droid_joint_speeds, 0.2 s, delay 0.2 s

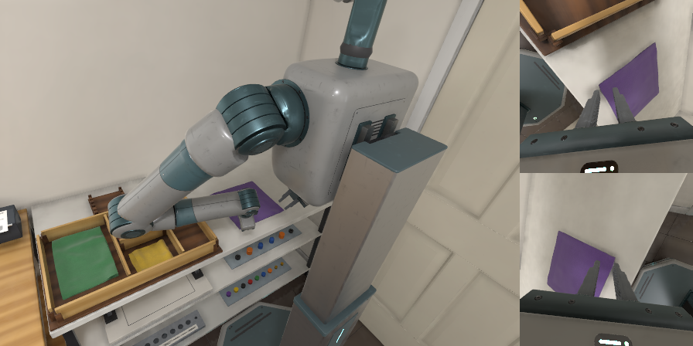R joints 38 44 -114 132 -8 -90 6, 325 -203 53, 50 -3 -87, -85 -19 -48, 30. L joints 34 31 -105 126 -5 -77 -2, 327 24 53, 43 -31 -85, 82 -25 51, 30. Torso joints 928. Base. Camera -319 550 855, 62 -56 -56, -60 -79 12

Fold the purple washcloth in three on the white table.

[0.43, 0.11, -0.07, -0.04, 0.78, 0.50, -0.64, 0.74, 0.29, -0.19, 0.01, -0.08, 0.75, -0.20, -0.37, 0.72, 0.000, 0.000, 0.000, 0.00]
